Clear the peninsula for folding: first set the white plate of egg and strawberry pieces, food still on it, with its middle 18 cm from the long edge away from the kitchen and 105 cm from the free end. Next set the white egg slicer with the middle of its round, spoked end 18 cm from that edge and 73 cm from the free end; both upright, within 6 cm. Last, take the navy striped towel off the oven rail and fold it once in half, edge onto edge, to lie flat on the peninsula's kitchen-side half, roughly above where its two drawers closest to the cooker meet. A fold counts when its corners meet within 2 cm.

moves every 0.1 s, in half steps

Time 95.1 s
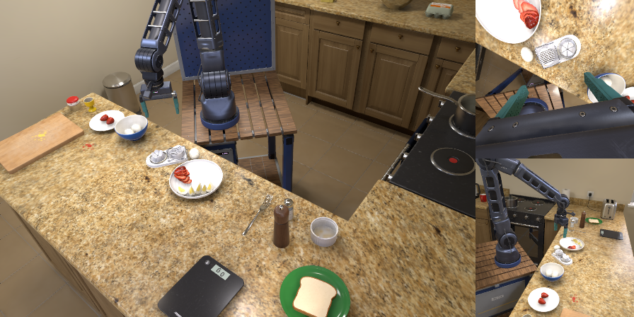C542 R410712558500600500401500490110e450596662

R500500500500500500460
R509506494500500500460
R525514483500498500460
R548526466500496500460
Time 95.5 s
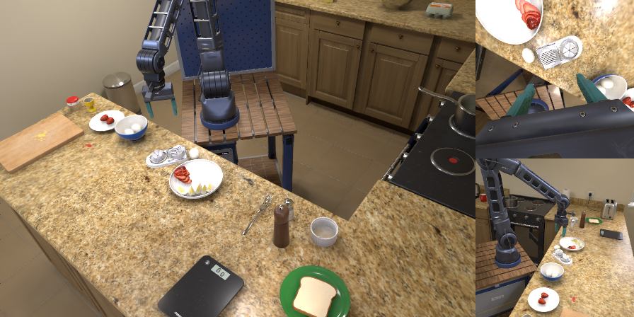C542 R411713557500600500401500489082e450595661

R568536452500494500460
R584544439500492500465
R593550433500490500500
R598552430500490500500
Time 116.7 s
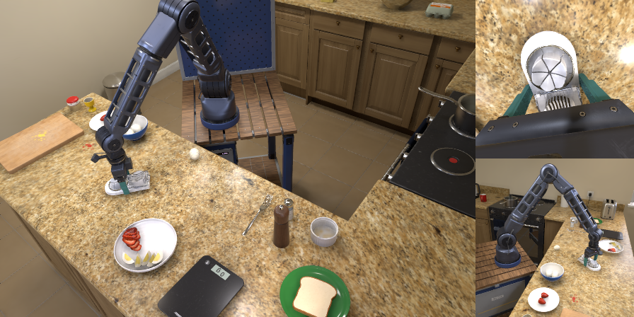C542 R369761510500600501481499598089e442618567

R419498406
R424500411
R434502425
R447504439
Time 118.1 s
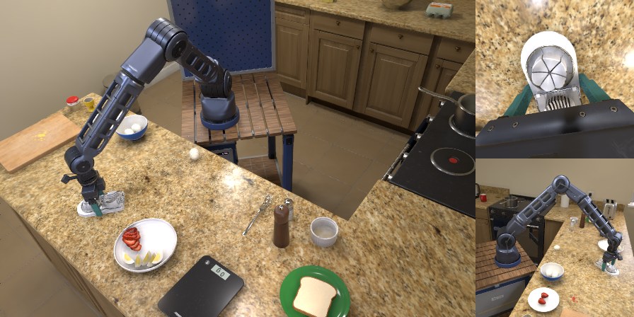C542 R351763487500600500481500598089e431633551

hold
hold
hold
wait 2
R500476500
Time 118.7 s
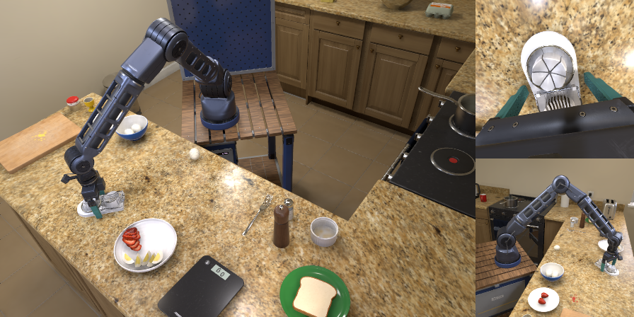C542 R351763487500600500481500598110e431633552

R500450500
R502414500
R506392501500498500500
R525382505500494500500
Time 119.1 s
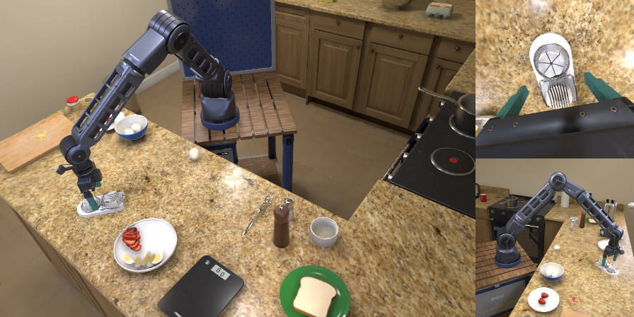C542 R351749487499600500480500598110e434628556

R548386507500490500500
R585412510500482500500
R613442513500476500500
R631470515502472498500
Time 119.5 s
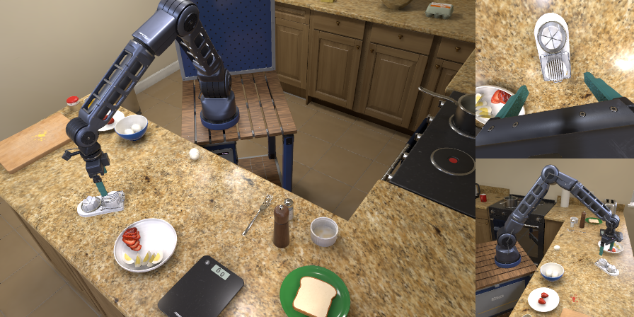C542 R365735489499600500470500595110e442618567

R638482516502472498500
R638488516500472500500
R640488518500470500500
R640490518500470500500e553464561
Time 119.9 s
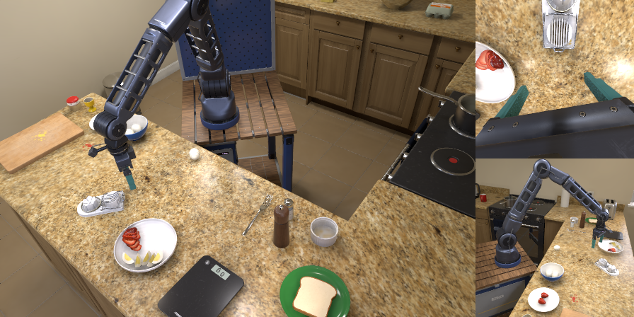C542 R389733492499600500454500589110e451611578

R640490518502470500500
R640490518502470500500
R638490516500470498500
R638490516500470498500
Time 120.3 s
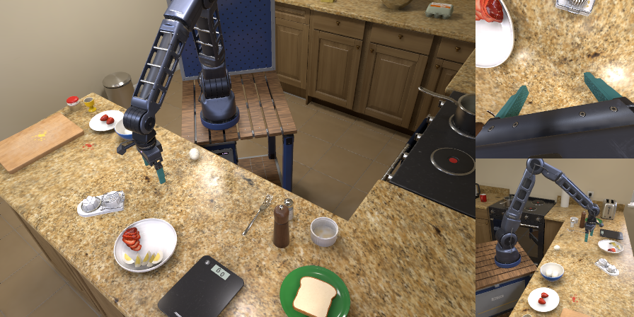C542 R412732495500600500439500580110e458606588

R638490516500472498500
R640490518500472500500
R638490518500470500500
R639494522500470500500
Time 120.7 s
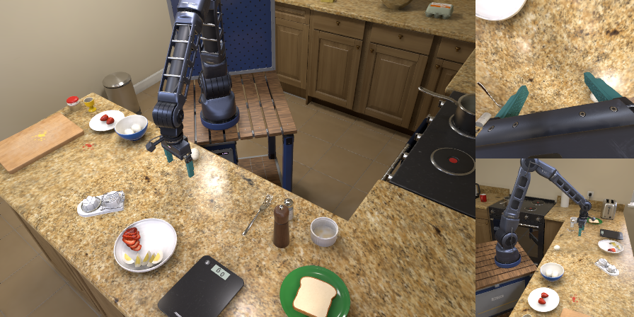C542 R435730498500600499427500568110e463602598

R638496528500470498500
R637498534500470498500
R632500541498468498500
R630504550498468498500
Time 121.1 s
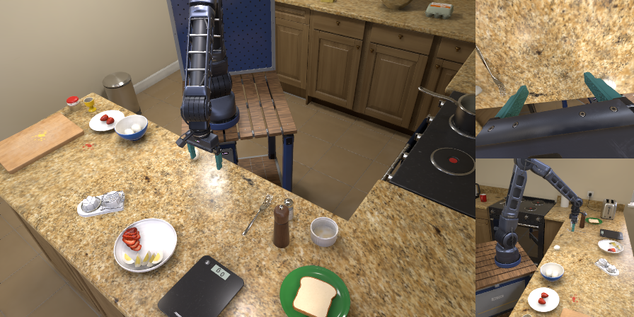C542 R455730503500600499417501556110e466600606

R627508557498468498500
R626510561496470499500
R623512568496468499500
R620514570496468499500
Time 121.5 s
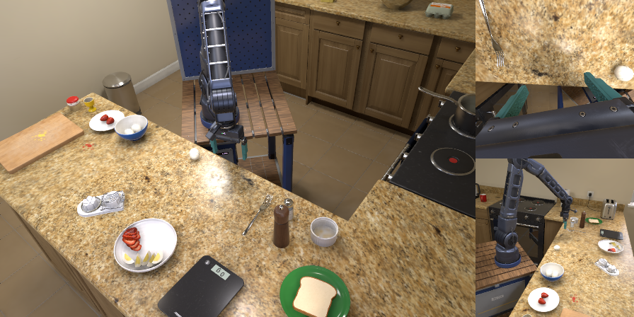C542 R479732515501600496407502537110e466597615

R618516573496468499500
R618516573496470499500
R618516575496470499500
R618516573496470499500
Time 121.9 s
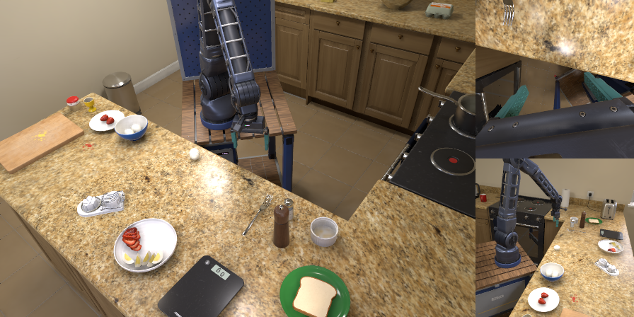C542 R499735527502600494402503520110e467596622

R618516573496468499500
R618516573496468499500
R618516575496468499500
R618516575496468499500
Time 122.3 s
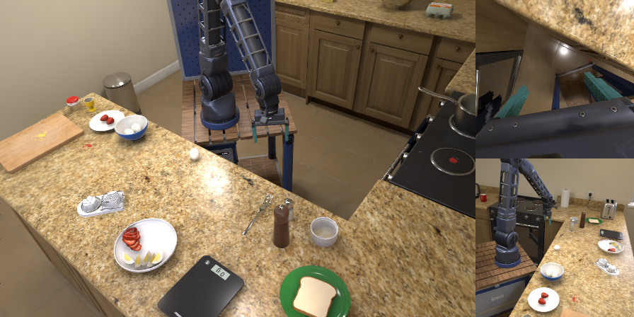C542 R519737539503600492400503502110e469596625

R618516575496468499500
R620516572496468499500
R620516572496470499500
R620516572495470497500
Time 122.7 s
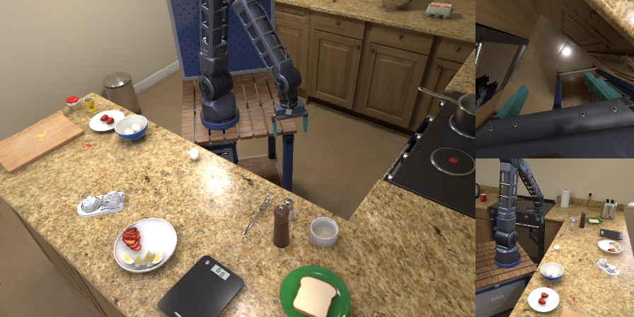C542 R539740552505599490401503483110e473596625

R618516575495468497500
R618516575495468497500
R618516575496468499500
R618516575496468499500e556510493
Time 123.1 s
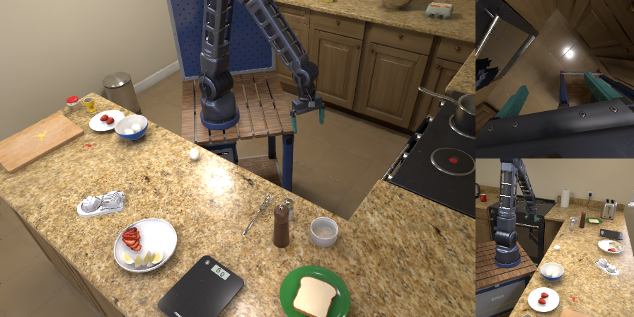C542 R556742563508599488406504467110e479597624

R618516575496468499500e560512494
R620516574496468499500
R618516575496470499500
R620516572496470499500
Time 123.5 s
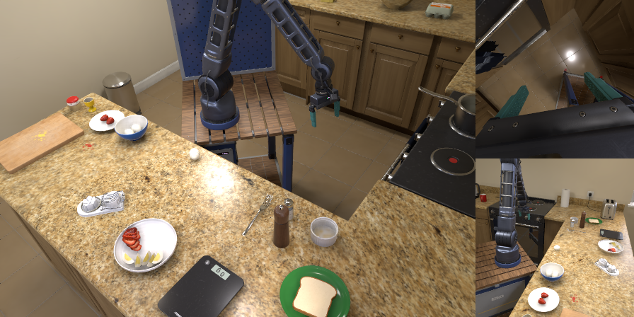C542 R578746577510599487414502449110e490600623

R618516573496470499500
R620516572496468499500
R618516575495470497500
R620520572495472497500
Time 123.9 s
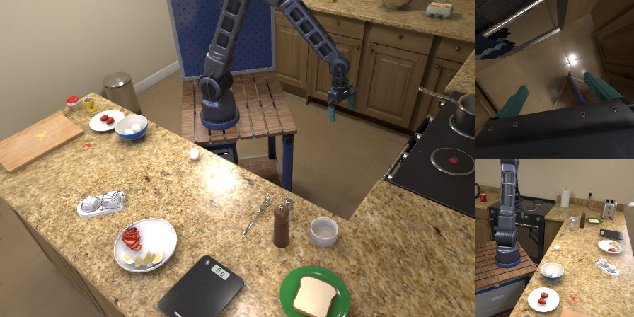C542 R596748588513598487423501436110e502604622

R622522570495474495500
R622526564495478495500
R624530559493480493500
R625534557493486493500
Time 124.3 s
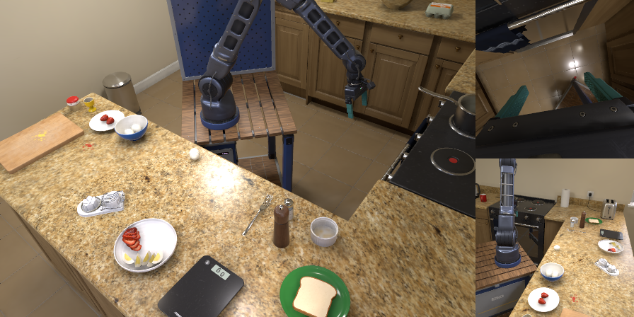C542 R616752599517597486433501426110e516609623

R626538553490488492500
R626542549490492490500
R618542542489496488500
R585532528
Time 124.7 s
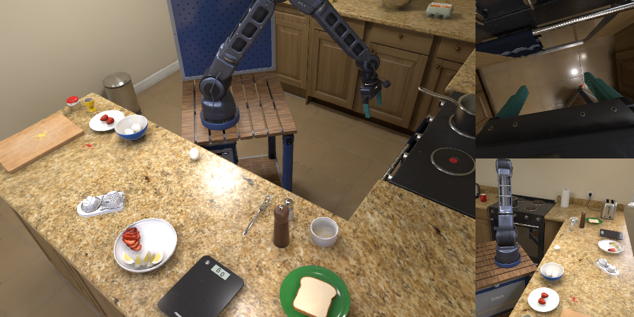C542 R637759608522596481437500422110e532618627

R546516516
hold
hold
hold
hold
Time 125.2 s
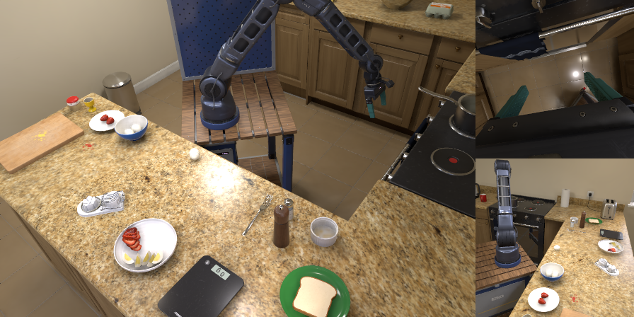C542 R643761610525595480437500422110e536621629

R541516512497500494500
R582532525494500491500
R617546538492498489500
R623548537489500488500
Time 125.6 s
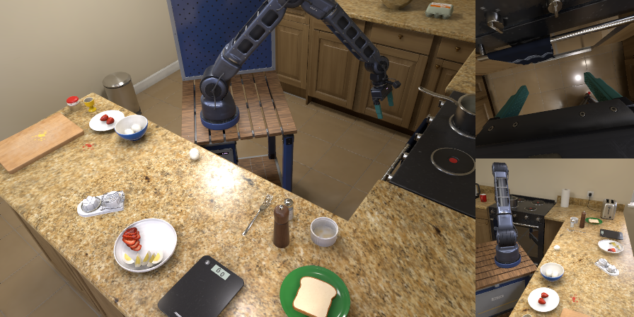C542 R656766614529593477437500422110e544626633

R628548540489500488500
R628548538489500486500
R621546538489500486500
R613542535489500488500
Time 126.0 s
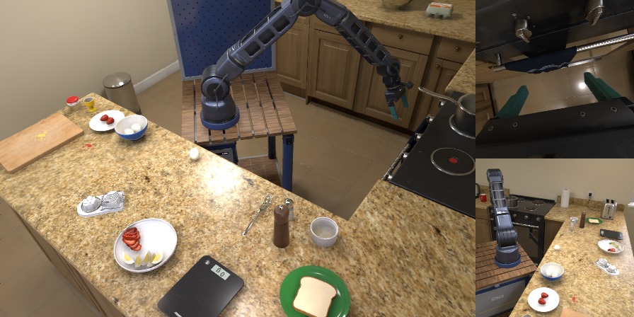C542 R677774620535589472437500422110e559640643

R591534529492500489500
R567524520
R539514513497500494500
hold
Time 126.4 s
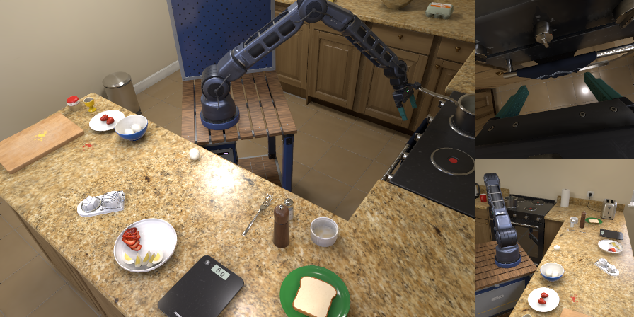C542 R688778624538587469437500422110e566650648

hold
hold
hold
R507512495
R514528489
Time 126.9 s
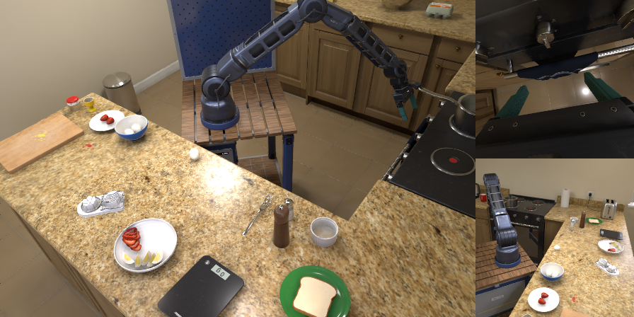C542 R688779624539587469437500422110e567650649

R523550481498500500500
R528560478
R528560476
R526552479
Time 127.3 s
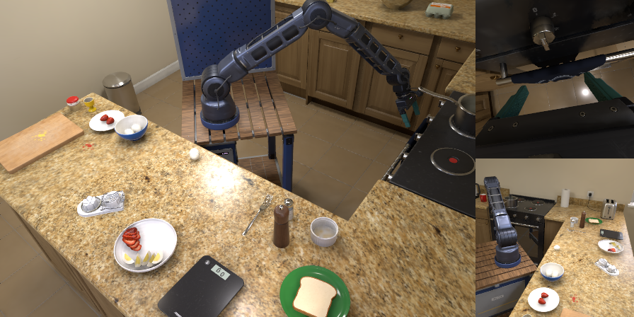C542 R692786621539587468437499422110e572658648

R519542484
R516532489
R509520492
hold
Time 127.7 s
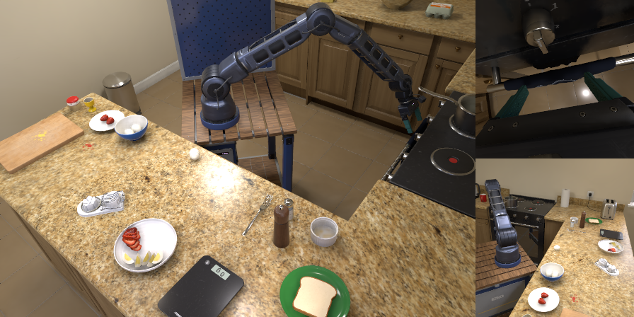C542 R695794618539587468437500422110e576664647

hold
hold
hold
R502504500
R504508497
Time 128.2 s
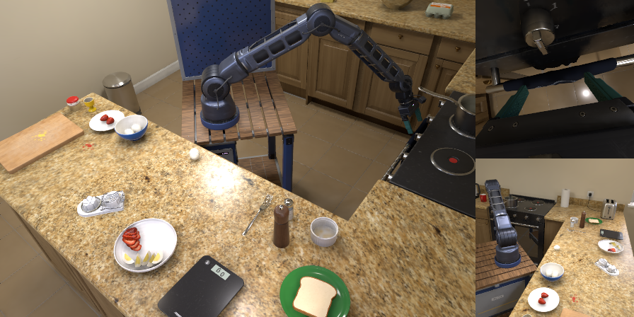C542 R695794618539586468437500422110e576664647

R506512497
R506512497
R506512497
R505512495
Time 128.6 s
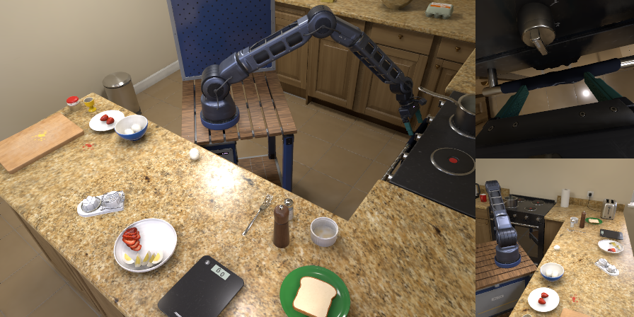C542 R696797617539587468437500422110e577666646

R505512495
R506512497
R506512497
R506512497
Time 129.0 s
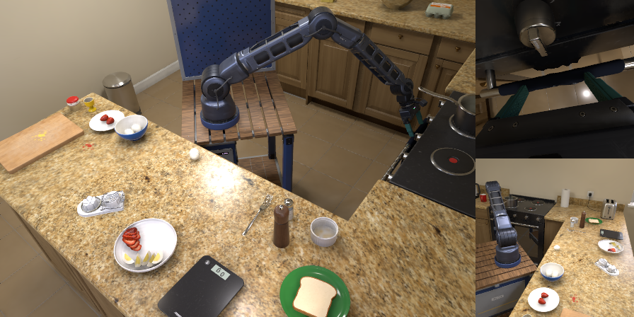C542 R697798617539586468437500422110e578668646

R498500500
hold
hold
hold
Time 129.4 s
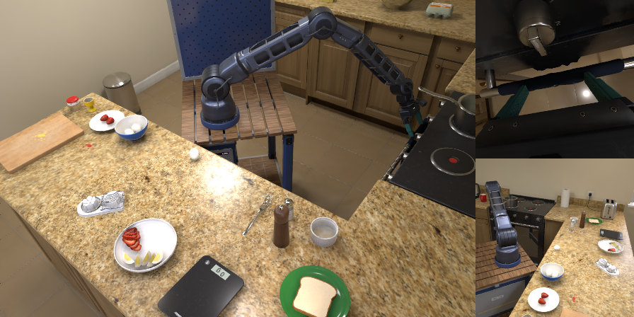C542 R697798617539586468437500422110e578668646

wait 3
R500500500500500500490
R502502498500500500490
R502502498500500500490
hold
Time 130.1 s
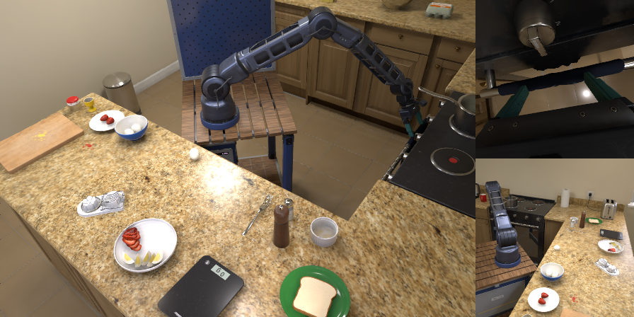C542 R697798617539586468437500422100e578668646

R502504500500500500490
R502504500500500500490
R500504498500500500490
R500504498500500500490
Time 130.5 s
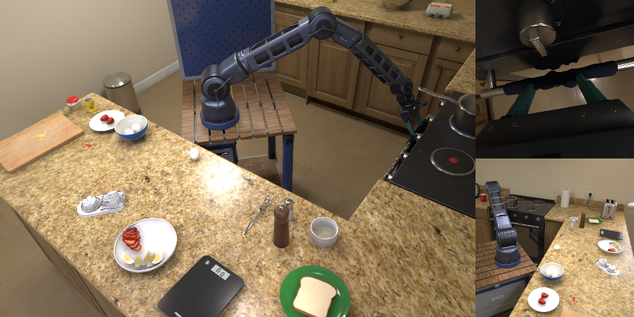C542 R697798617539586468437500422081e578668646

R500504498500500500490
R502504498500500500490
R502504500500500500490
R502504498500500500490
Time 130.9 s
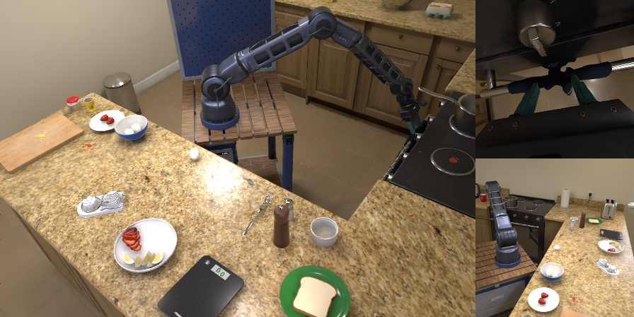C542 R697798617539586468437500422061e578668646

R500504498500500500490
R500504498500500500490
R502506498500500500490
R502504500500500500490
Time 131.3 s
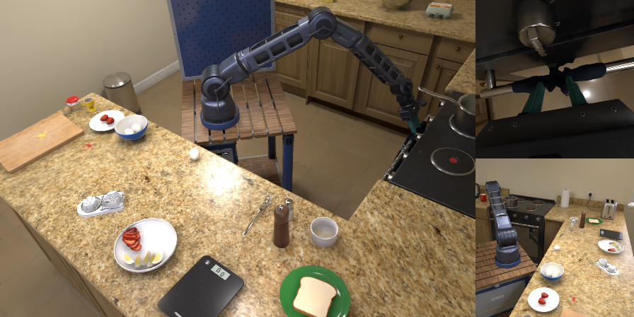C542 R697798617539586468437500422042e578668646

R502504500500500500490
R500504498500500500490
R500504498500500500490
R500506498500500502490
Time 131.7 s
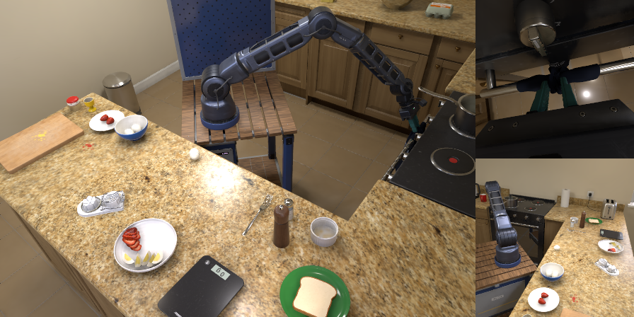C542 R697798617539586468437500422023e578668647

R502504498500500502490
R502504498500500500490
R502504498500500500493
R500506498500500500494
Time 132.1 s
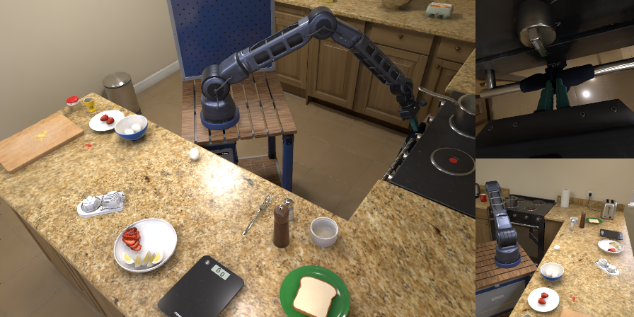C542 R697798617539586468437500422007e578668647

hold
hold
R502504500
hold
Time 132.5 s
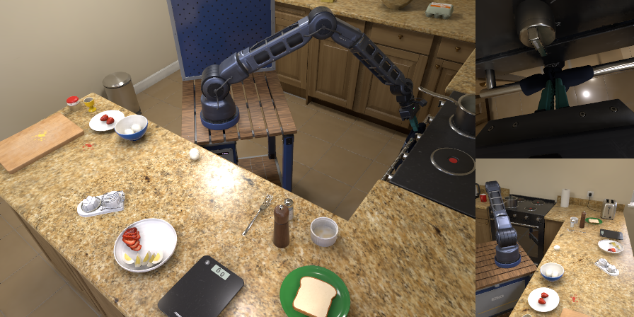C542 R697798617539586468437500422005e578668647

hold
hold
hold
hold
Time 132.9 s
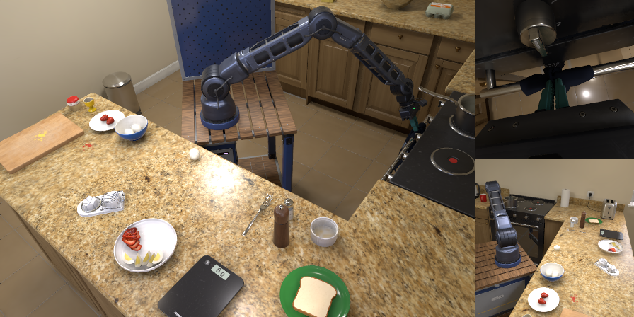C542 R697798617539586468437499422005e578668647

hold
R500506498
hold
hold
